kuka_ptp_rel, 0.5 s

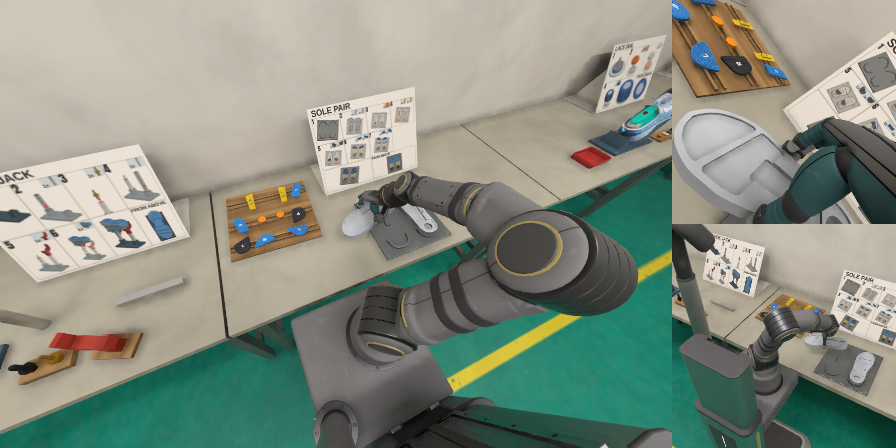R joints -51 -27 -83 136 3 22 -52, 373 -133 85, 0 0 -100, 97 23 0, 63, tips 12 -1 105, 18 77 107, 3 72 105. Torso joints 481. Base. Head -23 54. Camera 6 130 643, 54 -23 -81, -39 -92 0

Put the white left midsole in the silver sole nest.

PTP_REL {A1 17.22, A2 11.22, A3 16.98, A4 3.16, A5 5.16, A6 -8.24, A7 17.31}
GRIP(48.1)
